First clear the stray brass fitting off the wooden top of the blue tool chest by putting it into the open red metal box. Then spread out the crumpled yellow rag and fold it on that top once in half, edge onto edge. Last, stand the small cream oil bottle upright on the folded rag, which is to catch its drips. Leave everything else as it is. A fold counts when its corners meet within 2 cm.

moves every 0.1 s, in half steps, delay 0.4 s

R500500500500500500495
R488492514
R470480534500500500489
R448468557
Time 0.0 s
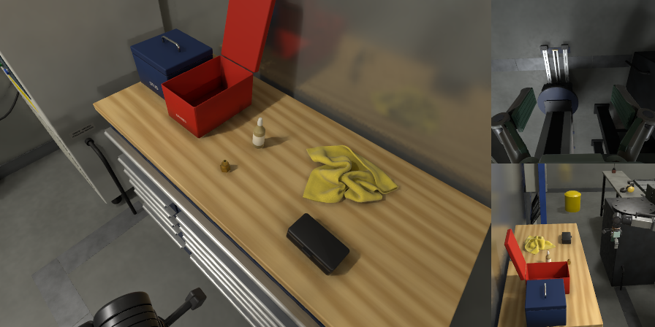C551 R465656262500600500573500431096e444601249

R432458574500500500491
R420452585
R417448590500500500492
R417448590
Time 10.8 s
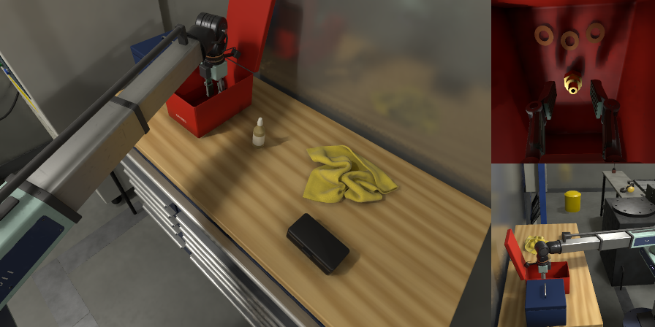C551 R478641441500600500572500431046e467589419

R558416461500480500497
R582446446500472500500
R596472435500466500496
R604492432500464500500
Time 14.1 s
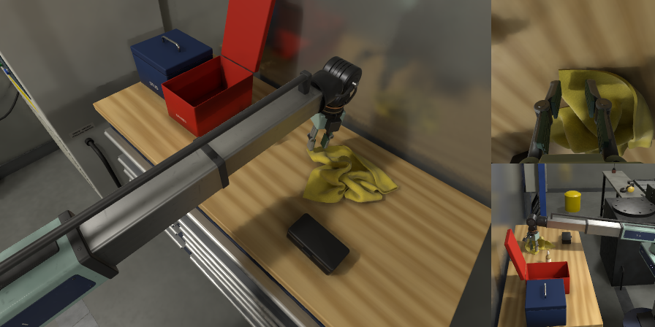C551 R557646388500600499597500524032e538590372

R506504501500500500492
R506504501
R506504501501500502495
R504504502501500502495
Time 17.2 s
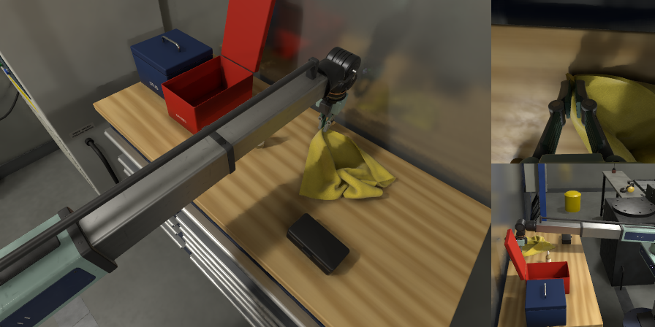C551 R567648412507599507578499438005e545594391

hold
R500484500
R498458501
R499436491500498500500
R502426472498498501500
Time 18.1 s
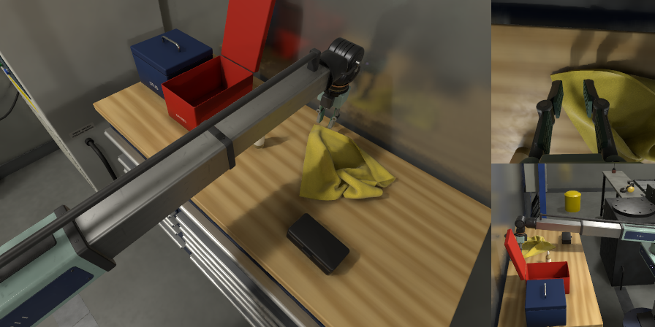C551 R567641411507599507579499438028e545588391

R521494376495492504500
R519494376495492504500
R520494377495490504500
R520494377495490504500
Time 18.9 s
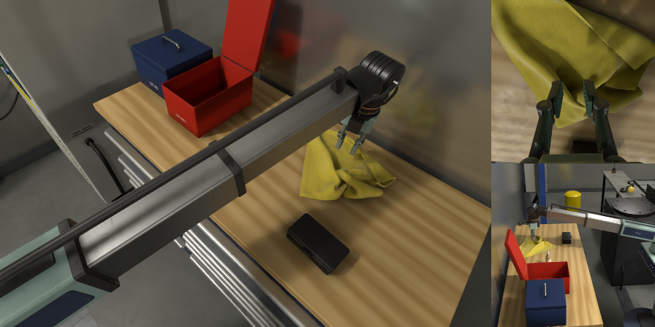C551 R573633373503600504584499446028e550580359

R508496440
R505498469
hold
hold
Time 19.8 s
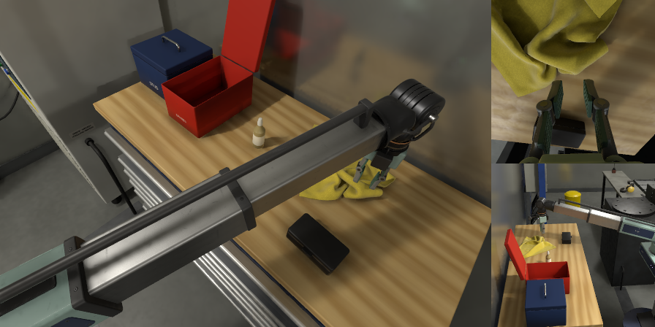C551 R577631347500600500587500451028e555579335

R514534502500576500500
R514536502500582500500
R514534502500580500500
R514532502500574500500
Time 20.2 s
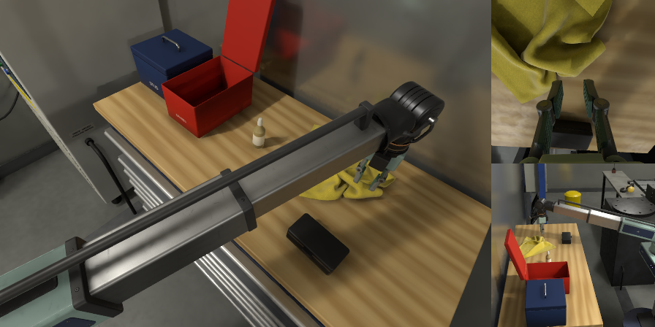C551 R578633347500600500578500438028e556580335

R511530502500558500500
R507530500500542500503
R503534500
R502538499500510500493
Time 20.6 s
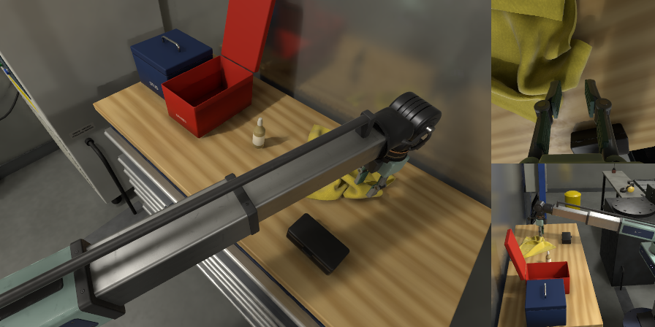C551 R580640347500600500541500409032e558586336

R502528499
R500516497500500500482
R500504497
R500502497500500500491
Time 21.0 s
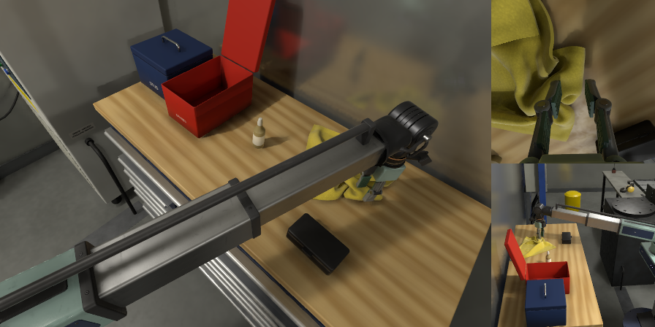C551 R582645348500600500513500401034e560591336

R502502496
hold
R501502494
hold
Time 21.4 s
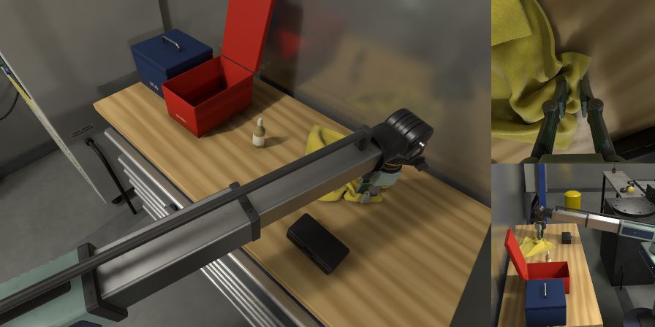C551 R582649347500600500512500401017e560594336

R499502496
R500502497
hold
hold
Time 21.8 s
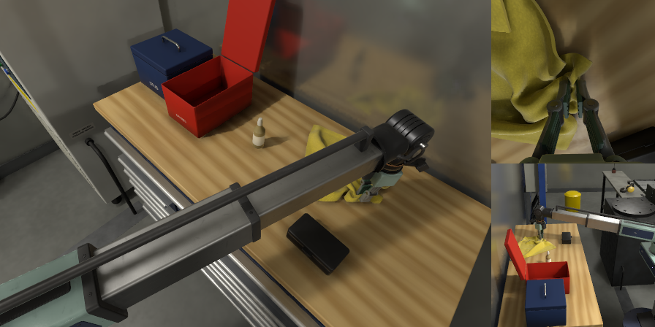C551 R582649347500600500511500401009e560594335

hold
hold
R501480494
R500456490500502500500
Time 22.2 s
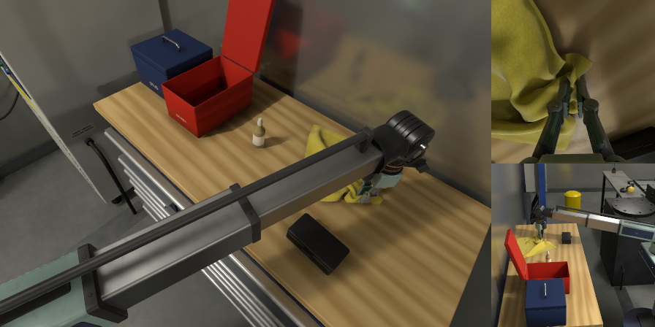C551 R582649346500600500511500401009e560594335

R502438479
R502434469500504500500
R502440459
R502450454
R502458454500502500495
R502464459
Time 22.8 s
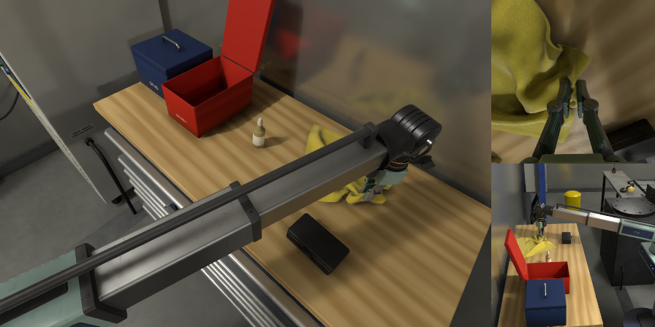C551 R582643344500600500510500401008e560589333

R503478473500502500500
hold
R500496497
hold
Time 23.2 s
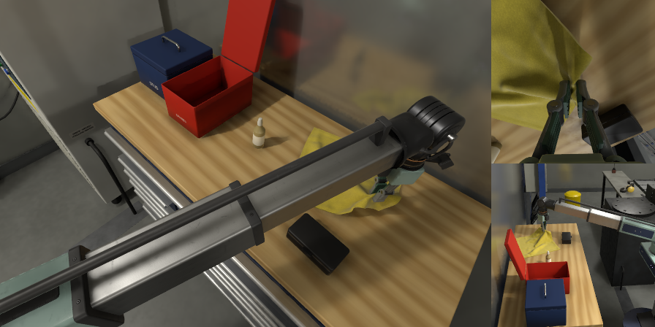C551 R582633337500600500509500400008e560580326

hold
hold
hold
R500500500486500498500
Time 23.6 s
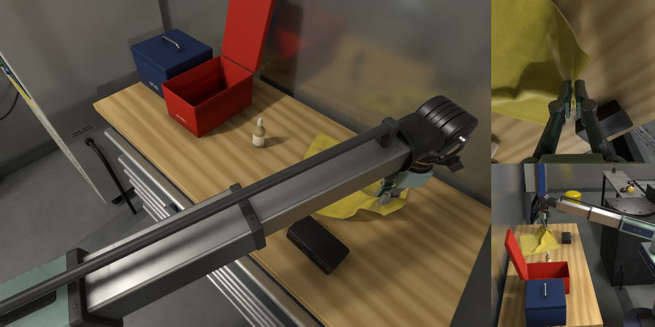C551 R583630333500600500508500400005e561578323

R501502502470500497500
R501502504455500496500
R501502504445500495500
R500500503440500496500
R499500506442500495500
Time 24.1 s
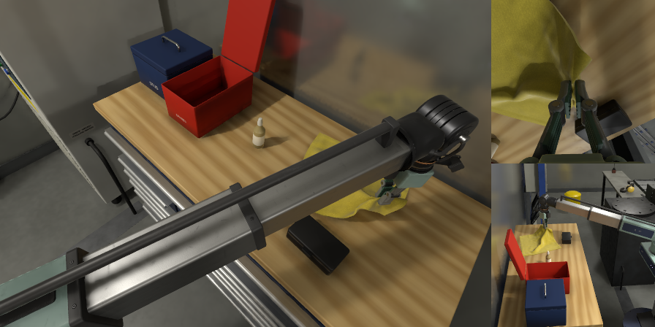C551 R583630333500600496508496400005e560578326

R499500506449500495500
R500498503460500496500
R500498500476500498500
R500500500
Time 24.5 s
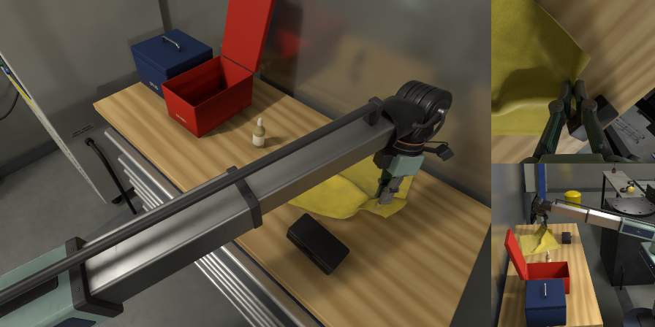C551 R583630334502595469508469405005e560580339

R500502500496500501500
hold
hold
hold
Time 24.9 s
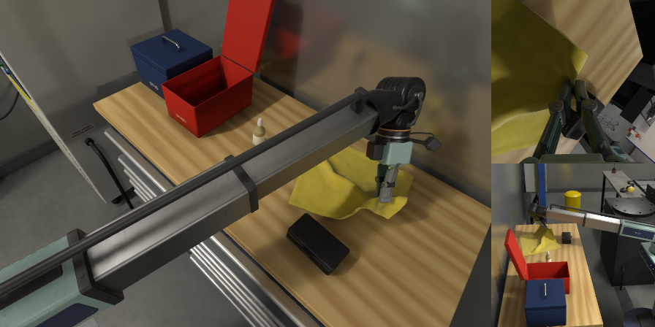C551 R583630334505583445507445417005e559586352

hold
R494514485
R491530470
R485544462497504500500
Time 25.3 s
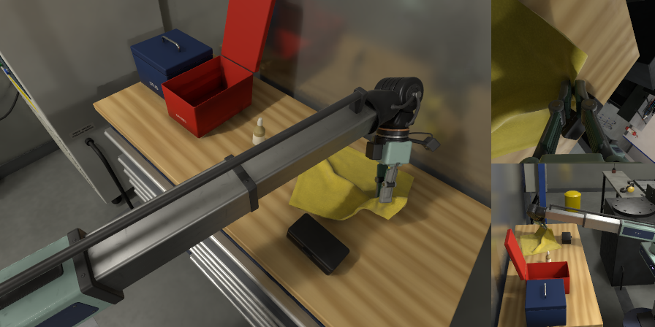C551 R583630334504583444507444417005e559586353

R483548466496508498500
R485548476494512499500
R487548485494510499500
R489546495
R492540503
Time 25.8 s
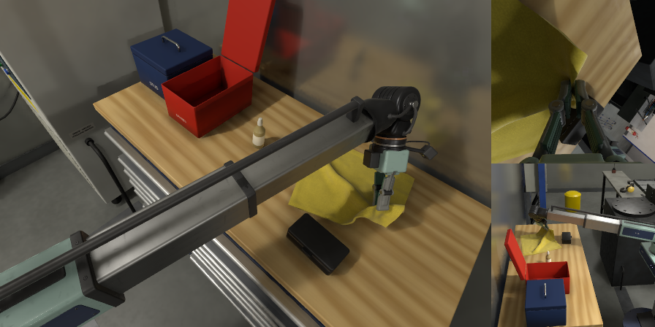C551 R581635330504583444506444418005e558590349

R495526504500502500500
hold
hold
R500500500
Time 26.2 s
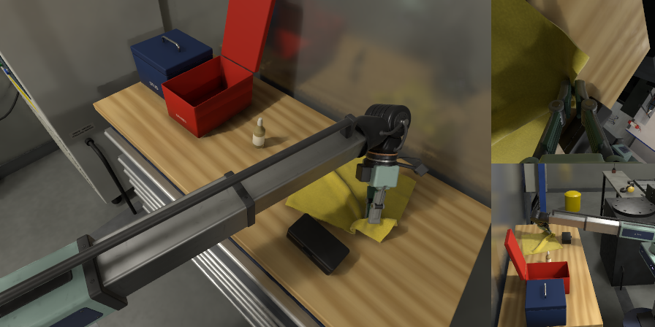C551 R579643327501581441501441419005e557599348

hold
R500500500500500500521
R500498500
R500490500
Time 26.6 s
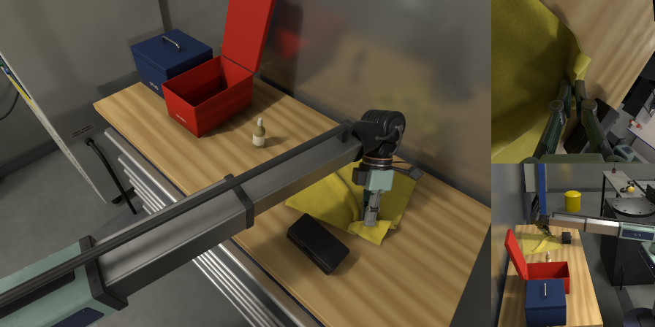C551 R578647328501581441501441419005e557602348

R501466504
R497440510500498500500
R485428516502490506500
R468434521504478512500
R443456527508460524500
R422480532511444532503
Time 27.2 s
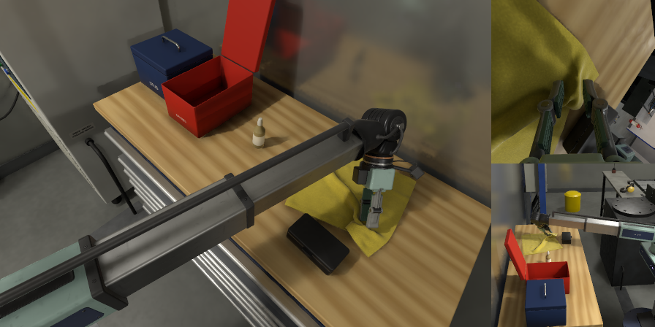C551 R578643328501581441501441419026e557597348

R409494534517434537500
R406502534524432540504
R406504534529432541500
R407504532531434539500
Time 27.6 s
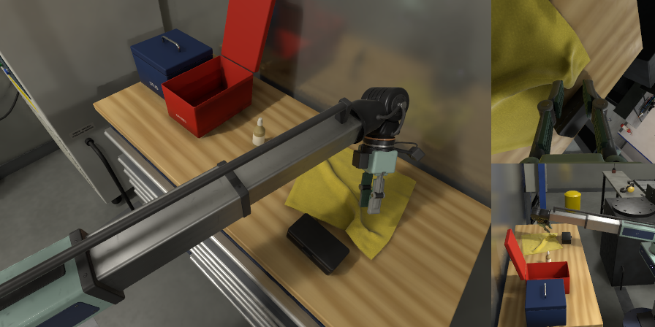C551 R573633331502583444515444418026e551589350

R407502532534438537500
R412502532535444534500
R427502526531456529500
R445502520525468521503
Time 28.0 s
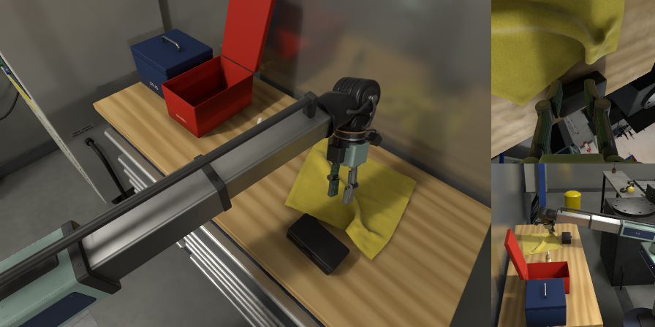C551 R555633338502591458563466430030e532584347

R469502512514482512503
R486500505506492505503
hold
hold
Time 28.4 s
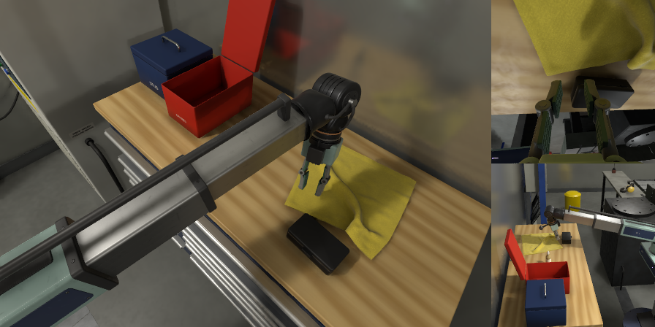C551 R541633343495597475586491449030e524582343

hold
hold
R496528498508500497500
R493554493514500495500
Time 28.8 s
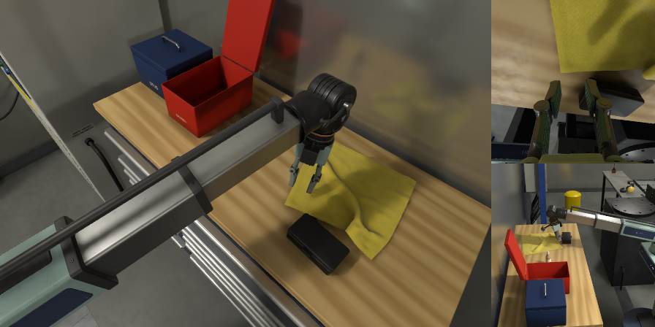C551 R537633344492598481590499456033e522582341

R489570491515500494500
R491568491514500495500
R494560495
R496550495503500498491
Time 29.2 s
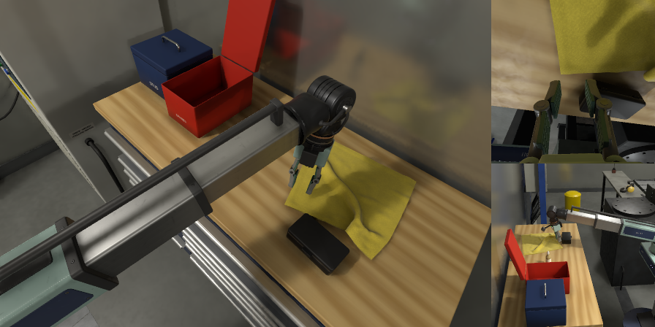C551 R537637344493599484590499456033e520585339

R500530497502500499500
R503514498502500499483
R503504498
R503504498500500500492
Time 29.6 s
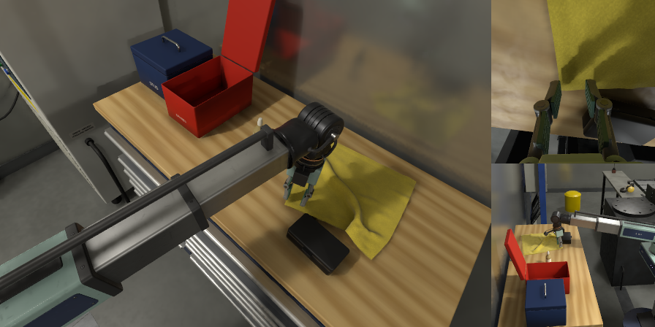C551 R535648343495599490590500456033e518593335

hold
R503504498
R503504498
R505506496
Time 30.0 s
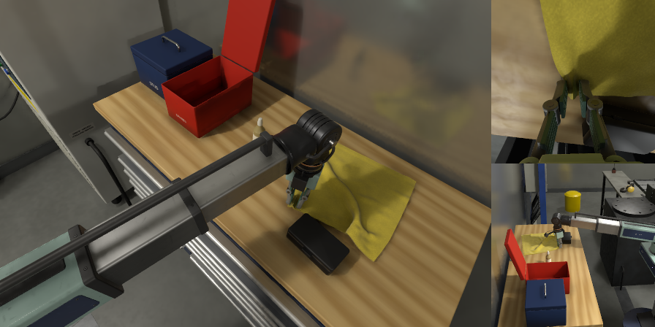C551 R536650342496600491590499456009e518596334

hold
R503504498
hold
hold
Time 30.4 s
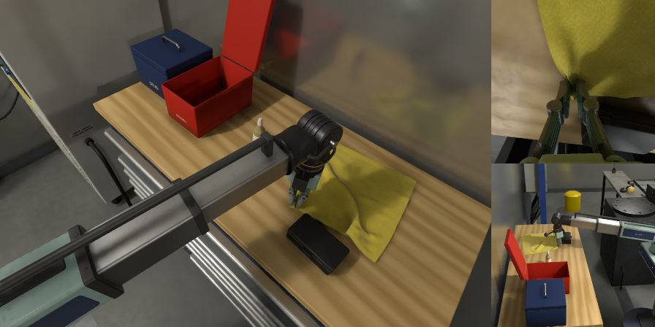C551 R536650342496600491590499456009e518596333

hold
hold
R490490510506506498500
R478478521511512495500
R463470531514518492500
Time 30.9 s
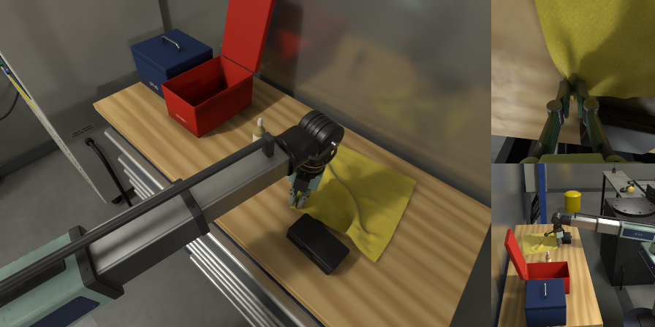C551 R537650342496600491590499456009e518596333

R455472540513520493495
R453486544509524496500
R456502544504524499500
R459516539502522499500
R468522531500520500500
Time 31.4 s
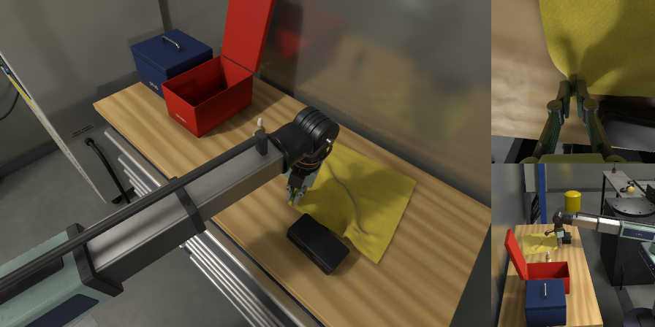C551 R534647345499600496587499450008e514593333

R480516520500514500500
R491508509
hold
hold
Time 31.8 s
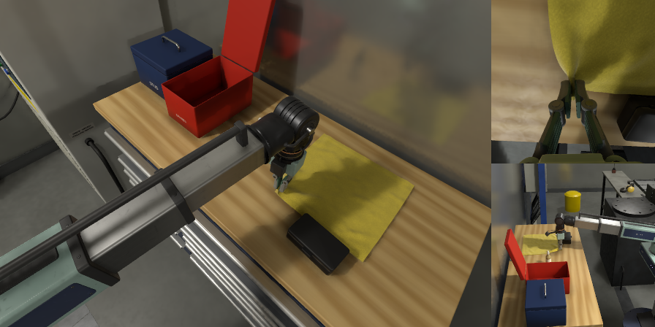C551 R526646352500600500579500439005e506592337

hold
R511476492
R524450482500502500500
R541426471
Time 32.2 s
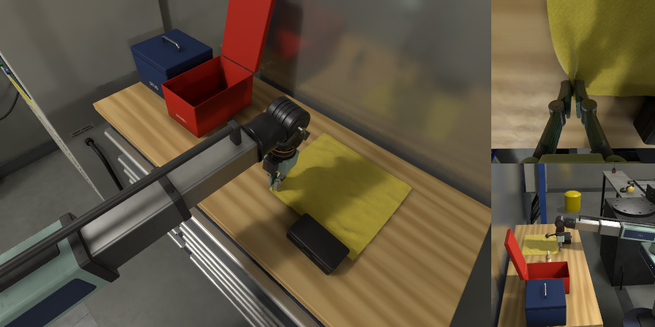C551 R523648355500600500575500434005e504594339

R550418464
R556414457500502500500
R559418452
R563426444
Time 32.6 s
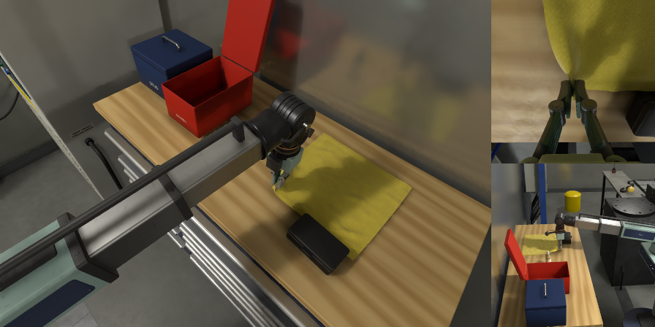C551 R526643353500600500575500434005e505591338

R570436437500502500500
R574452429
R577468425498502501500
R573486427
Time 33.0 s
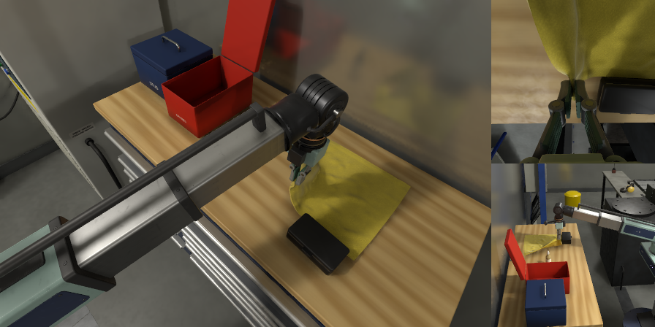C551 R536628345500600500574500433005e514578332

R568502431500502500500
R560516439
R552528445499502498500
R544534456499502498500
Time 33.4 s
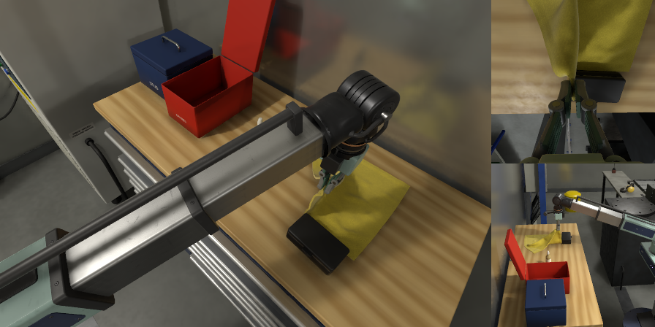C551 R549620332500600500574500433005e526569322

R537534463
R524522475
hold
hold
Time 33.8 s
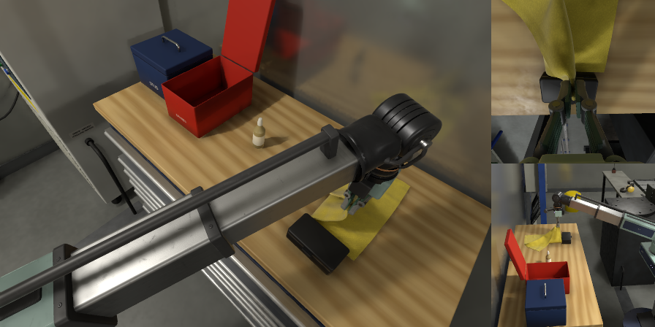C551 R559623322500600500573500432005e536571312

hold
hold
hold
hold
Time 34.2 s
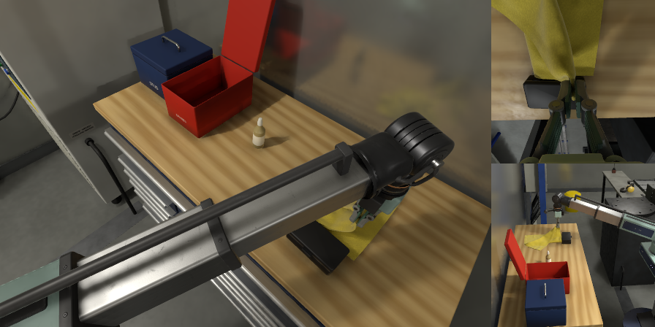C551 R563627318500600500573500432005e541575308

R508520487493504507500
R517542475486508515500
R523560466481510518500
R523566466481510518500
R516564471487506512500
R512562479
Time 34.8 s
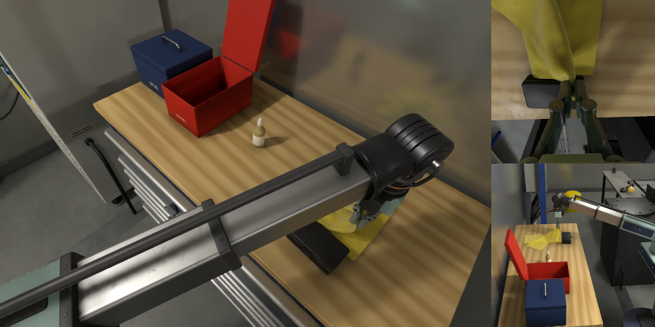C551 R564628317498600498572500431005e541575308

R508558484
R505552489
R503534493
hold
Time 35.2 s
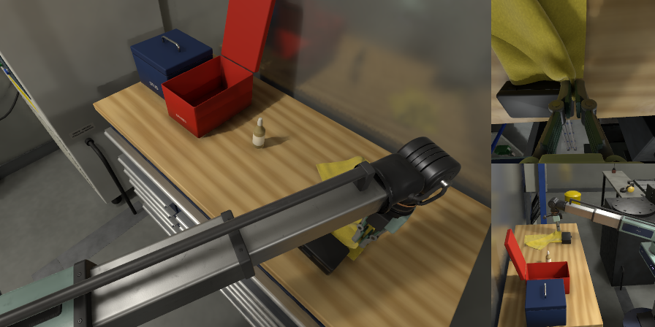C551 R567640311488599489569500427005e551586308

hold
R500502500
hold
hold
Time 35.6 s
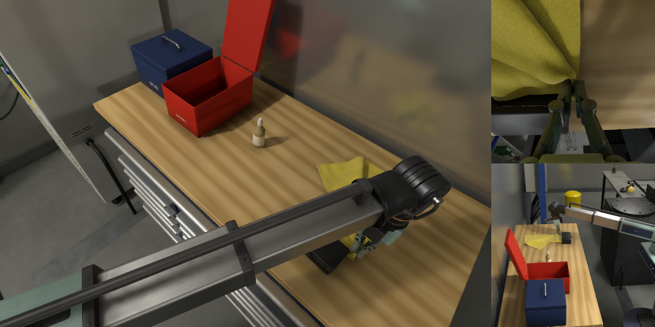C551 R568648309488599488569500427005e552594307

hold
R500502500500500500523
hold
hold
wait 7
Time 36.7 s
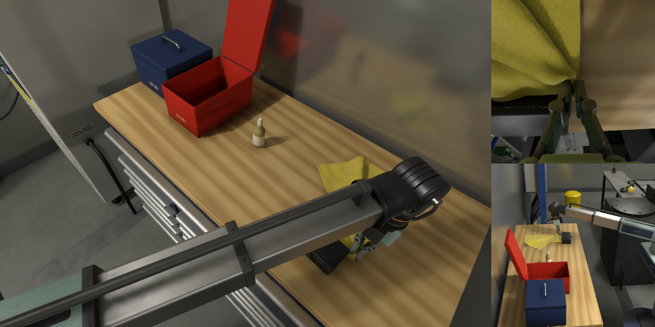C551 R568648309488599488569500427007e552594307

R503486500
R507462500
R511440512500504500500
R509430533500510497500
R504440564499518496500
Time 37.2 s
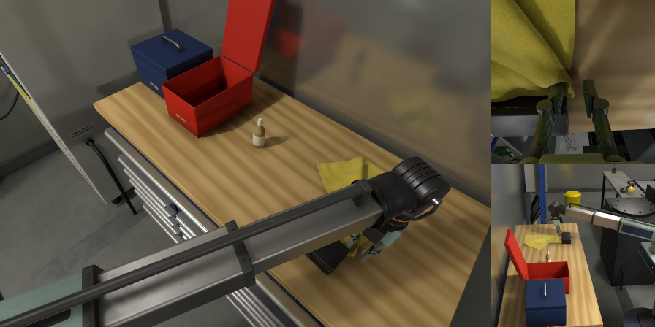C551 R568648309488599488569500427028e552594307

R498462593501526494500
R495480610503532493503
R494490618503534490500
R493492621503536490500
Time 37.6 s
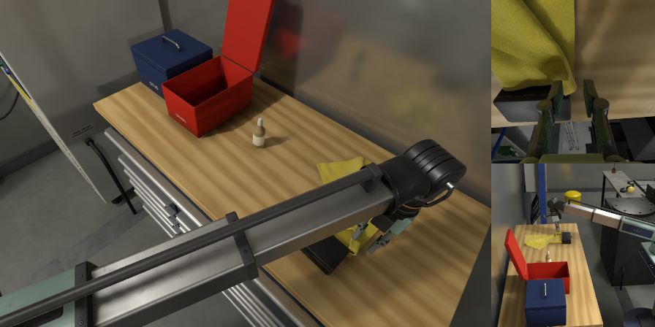C551 R570638312488599489566499425028e554587309

R492492622503536490500
R492492622506536491500
R492492619506536491500
R492492619506536491500
